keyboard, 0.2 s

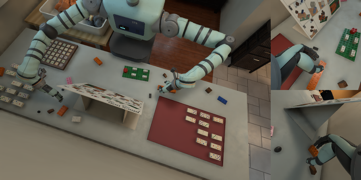R -427 788 270, -8 98 -18, 90 -1 -44, 46, tips 13 10 105, 18 69 106, 4 69 105. L 225 755 358, -1 77 63, 61 -50 62, 28, tips 13 -19 104, 18 -59 105, 4 -60 105. Base. Camera 1597, 6 92 39, 100 -6 0

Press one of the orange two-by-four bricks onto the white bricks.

R> d12 f12 s34 k1 e1
